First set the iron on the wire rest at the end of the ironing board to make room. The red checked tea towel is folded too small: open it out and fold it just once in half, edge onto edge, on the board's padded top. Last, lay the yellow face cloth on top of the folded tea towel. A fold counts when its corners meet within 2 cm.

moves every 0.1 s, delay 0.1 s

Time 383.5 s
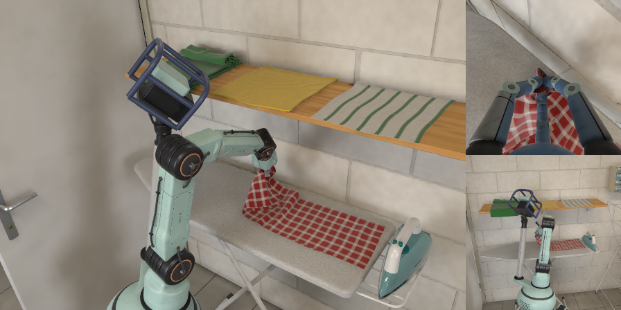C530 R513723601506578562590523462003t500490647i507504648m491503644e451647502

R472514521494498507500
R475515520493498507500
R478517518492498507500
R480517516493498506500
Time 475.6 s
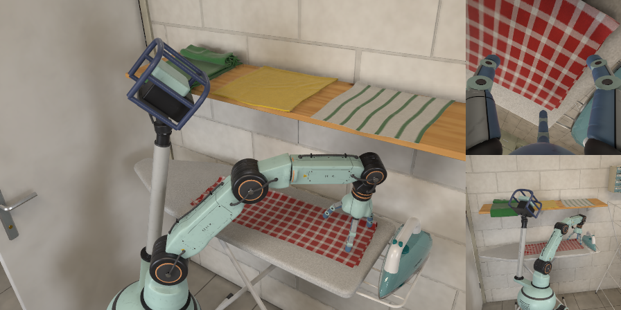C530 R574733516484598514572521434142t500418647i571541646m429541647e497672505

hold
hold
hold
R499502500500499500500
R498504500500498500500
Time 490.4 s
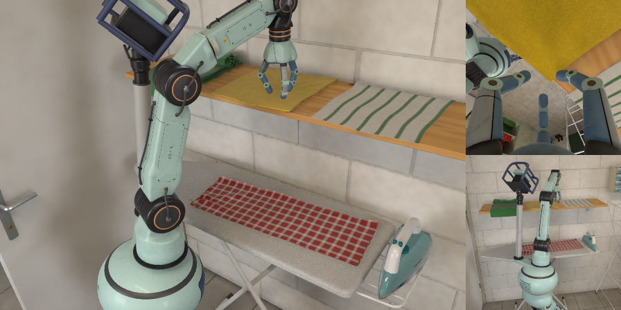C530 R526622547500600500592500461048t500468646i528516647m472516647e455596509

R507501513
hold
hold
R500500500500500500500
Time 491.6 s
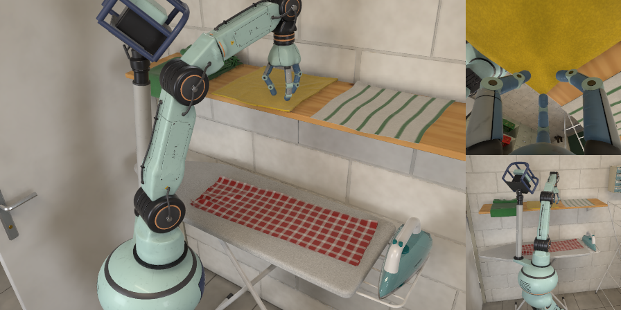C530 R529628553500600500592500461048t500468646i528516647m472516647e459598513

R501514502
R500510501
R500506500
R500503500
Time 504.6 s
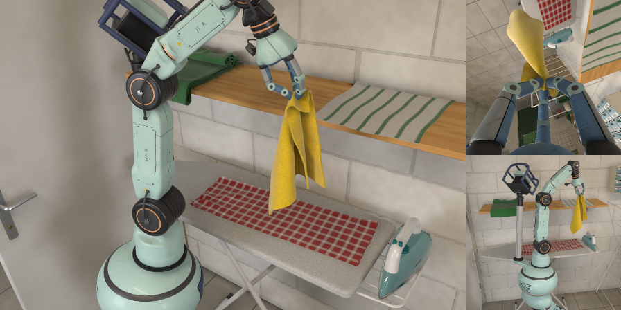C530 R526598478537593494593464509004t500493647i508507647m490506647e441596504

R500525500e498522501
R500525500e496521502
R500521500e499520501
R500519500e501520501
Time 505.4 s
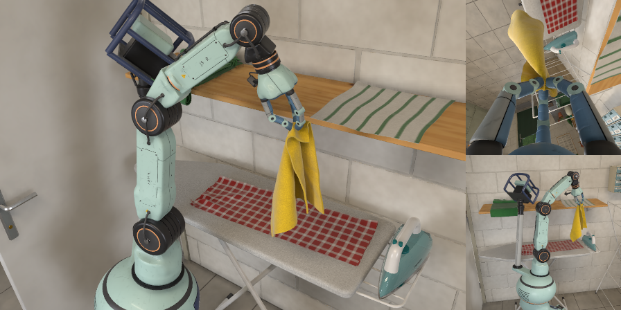C530 R526618478536593495593464510004t500493647i508507647m490506647e440615505

R501521500e500520502
R501522500e500520502
R500519501e502520502
R500520501e502521502
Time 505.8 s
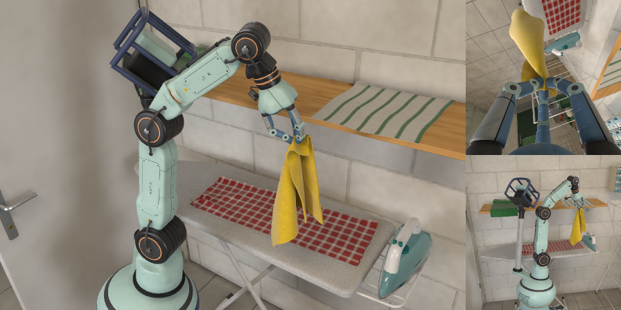C530 R526627478537593494593464510004t500493647i508507647m490506647e440624505

R501522500e502521503
R501522500e502522503
R500520500e504522503
R499519500e504522503
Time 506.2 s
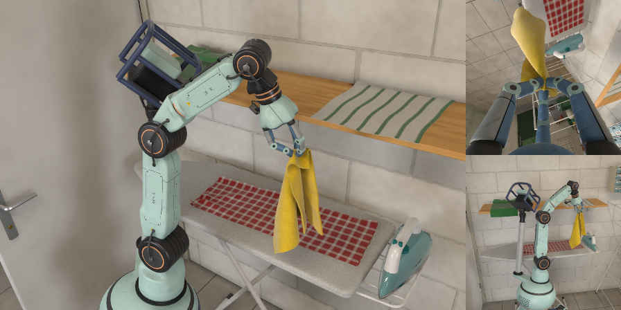C530 R526636478537593495593464510004t500493647i508507647m490506647e441633507

R499518500e504522504
R499516500e507523503
R499511500e509520501
R500506500e505511501
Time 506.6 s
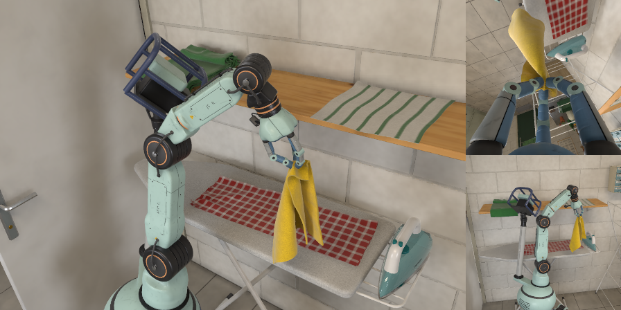C530 R526644478537593494593464510004t500493647i508507647m490506647e443643508

R499502499
hold
hold
hold
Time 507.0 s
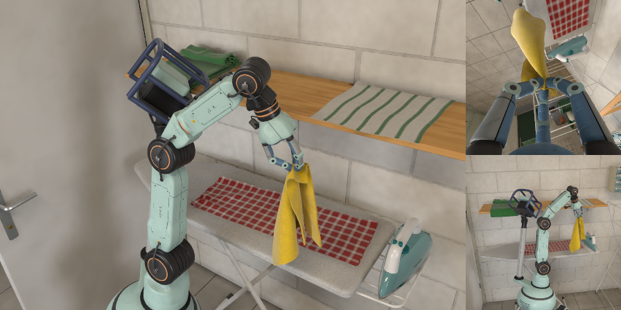C530 R525645478537593494593464510004t500493647i508507647m490506647e445646508

hold
hold
hold
hold
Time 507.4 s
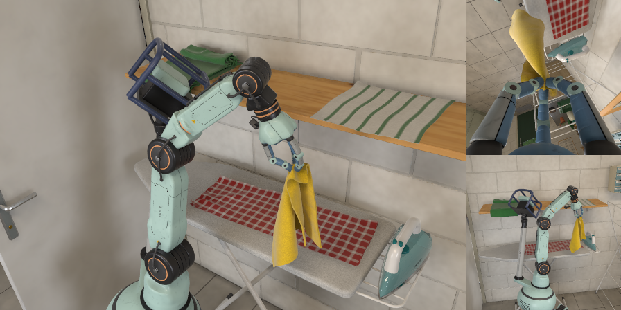C530 R525645478537593494593464510004t500493647i508507647m490506647e445646508

hold
hold
hold
hold
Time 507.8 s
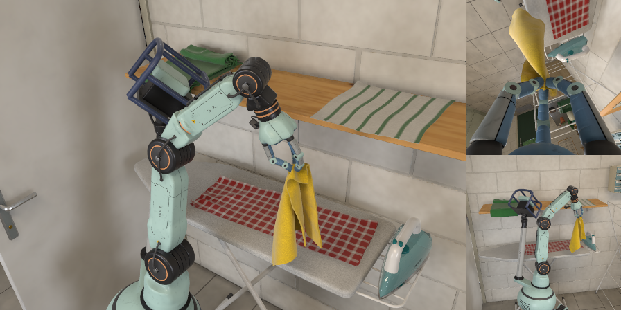C530 R525645478537593494593464510004t500493647i508507647m490506647e445646508

hold
hold
hold
hold
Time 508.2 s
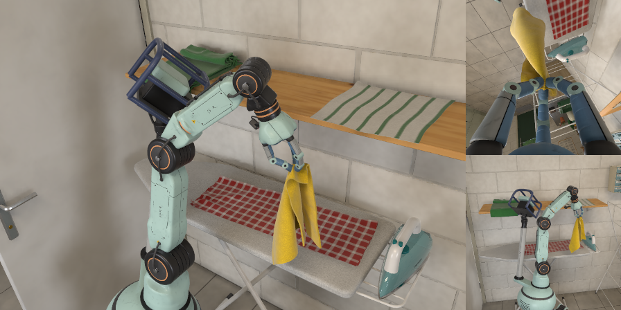C530 R525645478537593494593464510004t500493647i508507647m490506647e444646508

hold
hold
hold
hold
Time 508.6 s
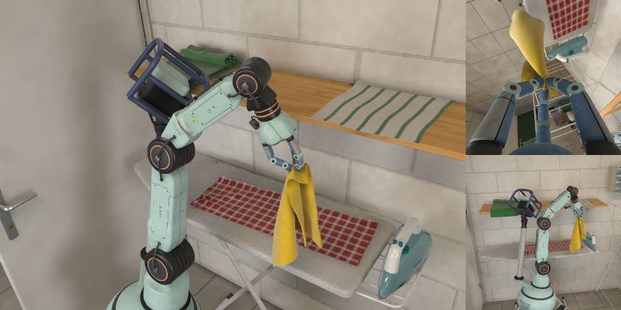C530 R525645478537593494593464510004t500493647i508507647m490506647e444646508

R503500502502501499500
R507500505505501499500
R513501508508502499500
R518502510511503499500
R522503513515503498500
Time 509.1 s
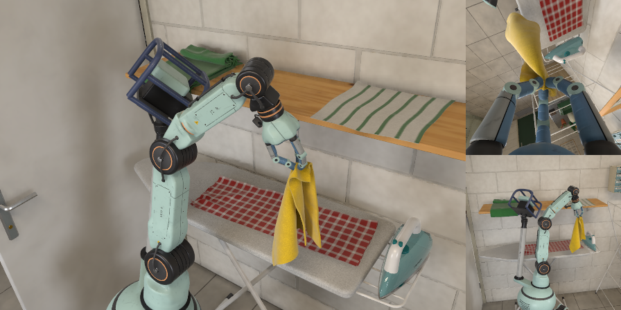C530 R529645480538593500592462505004t500493647i508507647m490506647e447646507

R524503515517503498500
R525503516517503498500
R525504516517503497500
R525504515517504497500
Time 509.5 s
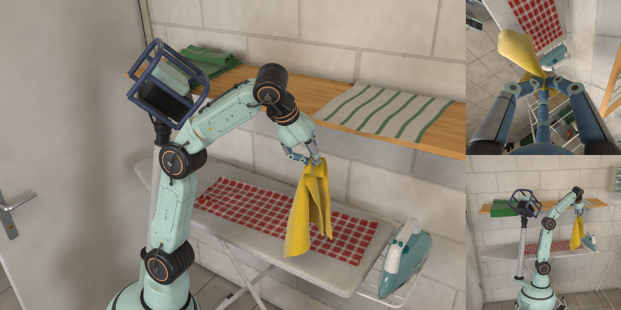C530 R539647487541589519591460492004t500493647i508507647m490506647e454647502

R524503515517504498500
R525503516517504498500
R524505516517503497500
R519508515516502497500
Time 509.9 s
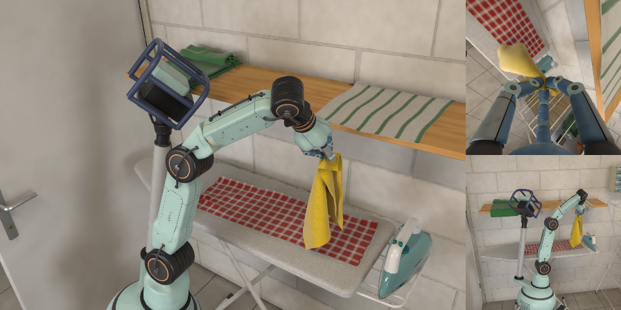C530 R551648494545580538589461476004t500493647i508507647m491507646e458649500

R515513514514502498500
R511518513512501499500
R506521512511500499500
R503523512509500499500
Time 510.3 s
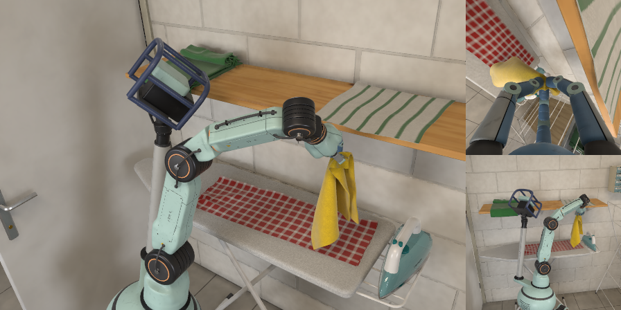C530 R558653501549570553587465465004t500493647i509507647m491507646e457648501

R502523513507499500500
R500522515506499500500
R499521516
R496520517501500500500
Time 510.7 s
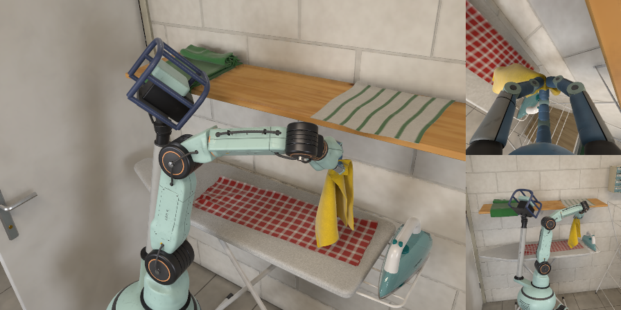C530 R559664507549562561587469462004t500493647i509507647m491507646e452647503

R496519518501500500500
R496518517
R496515515
R497510510
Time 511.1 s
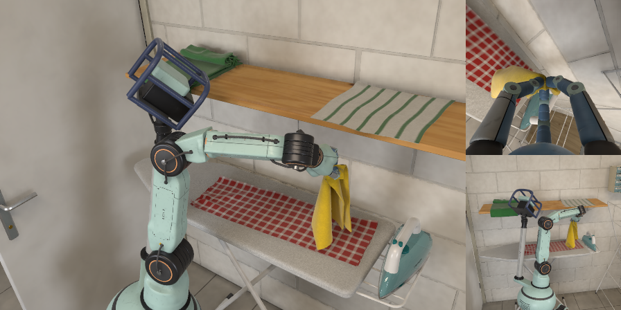C530 R558672515549561562587469462004t500493647i509507647m491507646e446646506

R499507506
R500504503
hold
hold
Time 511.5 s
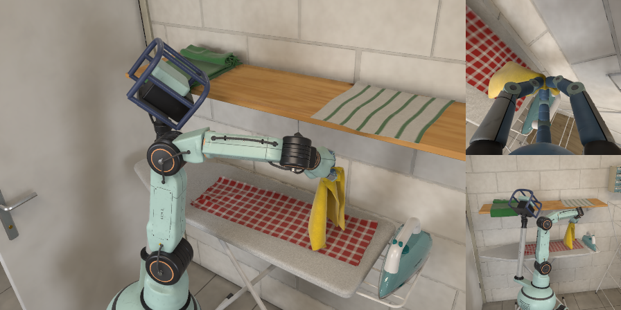C530 R557676518549561562587469462004t500493647i509507647m491507646e444646506

hold
hold
hold
hold
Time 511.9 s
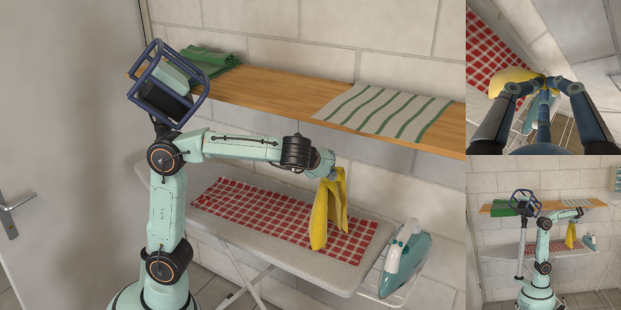C530 R557676518549561562587469462004t500493647i509507647m491507646e444646506

hold
hold
hold
hold
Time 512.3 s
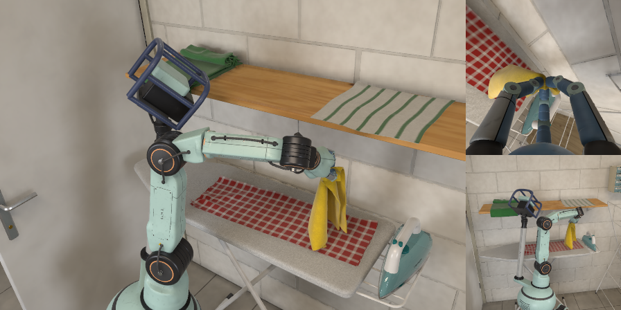C530 R557676518549561562587469462004t500493647i509507647m491507646e444646506

hold
hold
hold
hold
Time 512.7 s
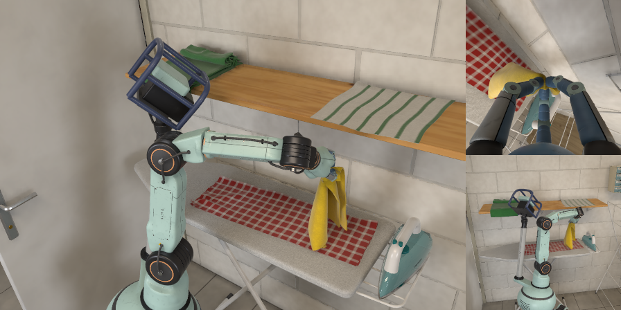C530 R557676518549561562587469462004t500493647i509507647m491507646e444646506

hold
hold
hold
hold
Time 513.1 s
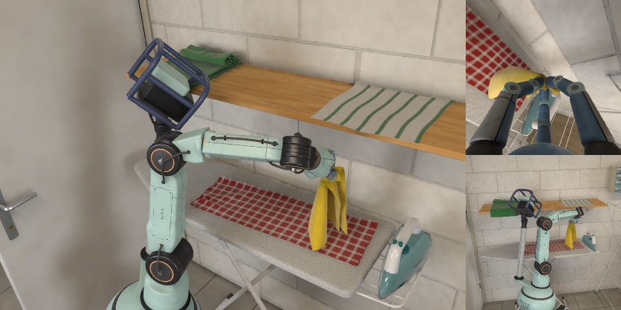C530 R557676518549561562587469462004t500493647i509507647m491507646e444646506

hold
hold
hold
R498502503
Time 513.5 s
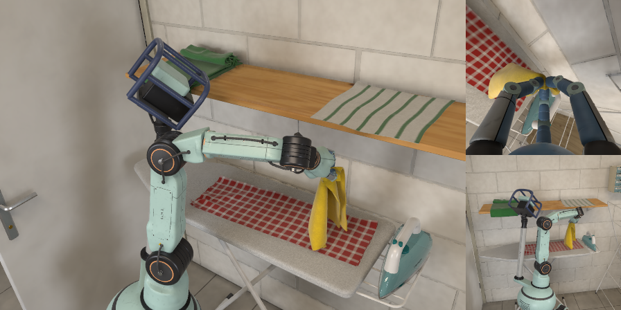C530 R557676518549561562587469462004t500493647i509507647m491507646e444646506

R496506507500500501500
R494510513500499502500
R492515518499499502500
R489518521499499503500
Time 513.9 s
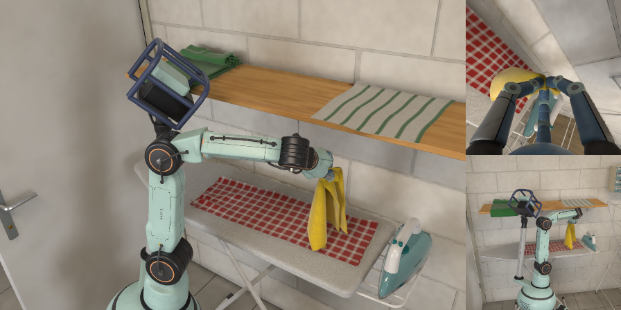C530 R555678522548562562588471462004t500493647i509507647m491507646e442645506

R487520524499499503500
R488521524499499503500
R488521524499499503500
R487521525499499504500
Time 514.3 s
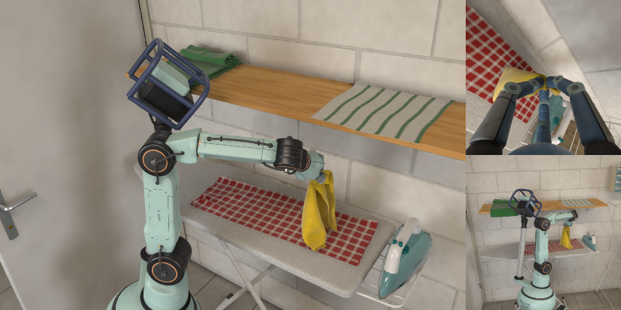C530 R550687532544565562589474464004t500493647i509507647m491507646e437645506

R486521525499499504500
R484521524498499505500
R482521525497498506500
R481521525497498507500
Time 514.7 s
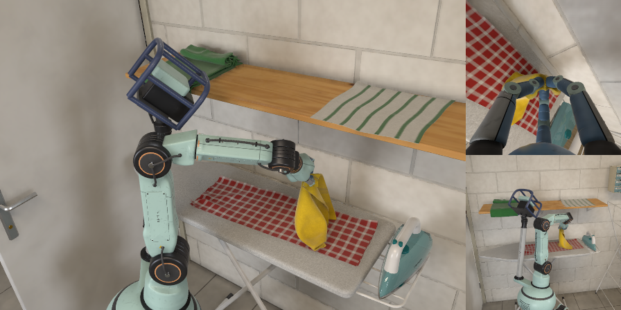C530 R544697543539569561591479466004t500492647i509506647m491507646e433645503

R480521524497498508500
R479521524497498509500
R480521525496498508500
R479522525496497508500
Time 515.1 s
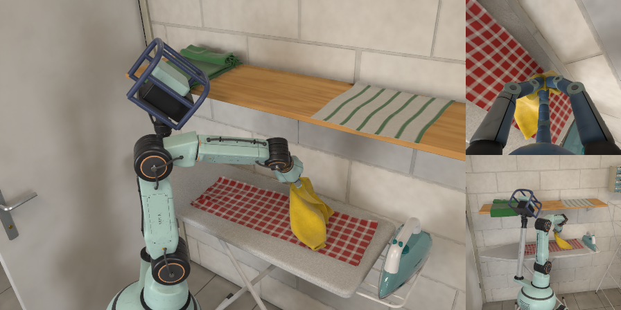C530 R535707554529576558594488469004t500492647i509506647m491507646e433645499

R479522524497497508500
R479521524497498508500
R479520523496498508500
R479519522495498508500
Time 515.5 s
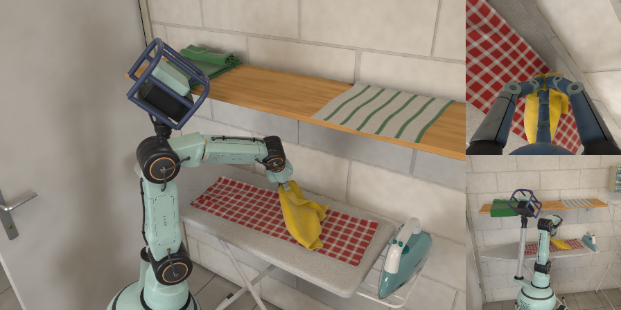C530 R526717565518582555596498473004t500492647i509506647m491507646e438645497

R479517520495498508500
R479516519495498507500
R479516518494499507500
R478516518494499507500
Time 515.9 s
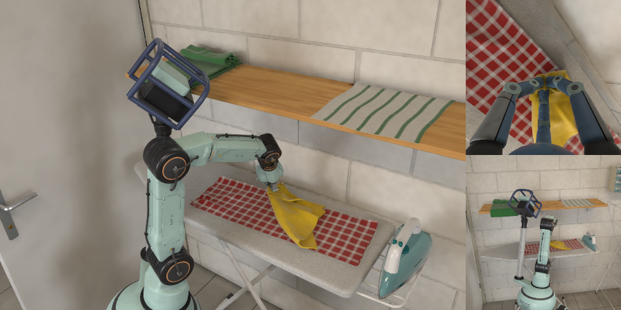C530 R516725575506587548597506475004t500492647i509506646m491507646e443645497

R478516518494498506500
R478516518494498506500
R479516518494499507500
R481514517495499507500
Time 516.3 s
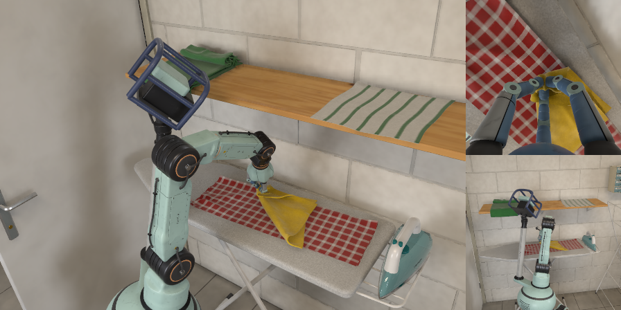C530 R506732583497592539596513476004t500492647i509506646m491506646e449646501

R482513515496498506500i464478464
R487509510497499504500
R492506506498499502500
hold
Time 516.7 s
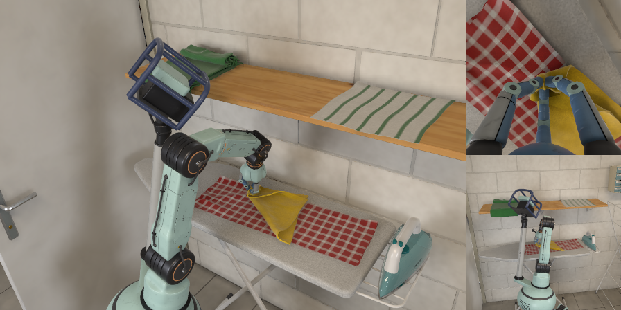C530 R499738589489594533595520477004t500492647i509505646m491506646e454648506

R499501501500500501500
R500500500
hold
Rt500533475i464479464m537478464
